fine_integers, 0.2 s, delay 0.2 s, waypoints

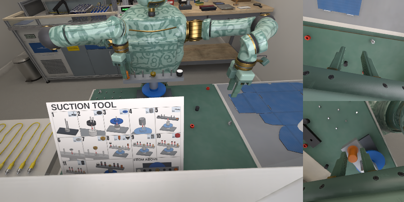R 375 -135 178, 1 2 -100, -93 36 0, 32. L 500 338 146, 1 0 -100, 100 -7 1, 39. Base. Camera 986 -5 577, -72 -2 -70, 2 100 -5
37521,-13517,17774,-17659,25698,169,3227,50049,33808,14557,22924,21347,83,3870,0,0,0

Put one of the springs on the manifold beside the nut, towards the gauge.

38490,-15532,21774,-17717,25662,139,3227,55033,32730,14557,20293,22898,-890,3870,-1,26,9
